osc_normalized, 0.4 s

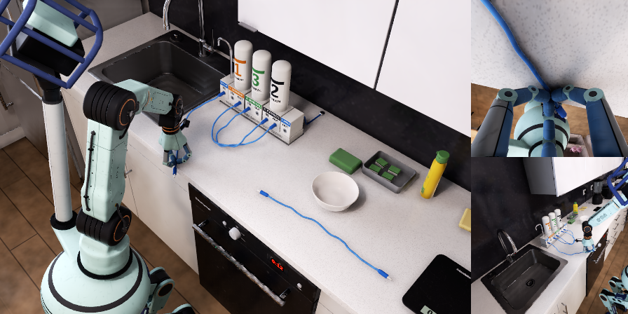R 287 169 911, -3 -5 -100, -5 -100 5, 3, tips 0 -8 133, 9 7 134, -8 4 133. Base. Camera -201 -886 2080, 41 58 -71, 81 -58 0

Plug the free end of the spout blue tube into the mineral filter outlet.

[0.000, -0.002, 0.018, 0.000, 0.000, 0.000, 1.00, 0.000, 0.000, 0.000, 0.000, 0.000, 0.000, 0.000, 0.000, 0.000, 0.000, 0.000, 0.000]
